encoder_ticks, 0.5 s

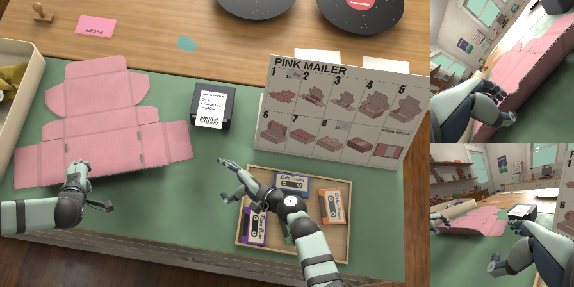R joints 111 73 42 93 1 -34 -32, 516 -278 106, -11 84 -52, 99 10 -4, 81, tips 14 17 91, 20 112 91, 4 114 97, -13 111 92. L joints 110 9 54 103 67 35 16, 553 82 53, 20 4 -98, -96 -20 -21, 35, tips 13 -16 105, 18 -63 105, 4 -64 105, -10 -64 102. Torso joints 679. Base. Camera 224 -263 1100, 38 0 -92, 1 -100 1
3312,2874,2527,3109,2055,1660,1687,81,14,17,91,20,112,91,4,114,97,-13,111,92,3297,2150,2665,3219,2806,2451,2228,35,13,-16,105,18,-63,105,4,-64,105,-10,-64,102,679,0,0,2048

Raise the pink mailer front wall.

3312,2874,2527,3109,2055,1660,1687,81,13,18,91,20,112,91,4,114,98,-13,110,92,3297,2150,2665,3219,2806,2451,2228,21,12,-23,105,18,-55,105,4,-56,105,-10,-54,102,679,0,0,2048
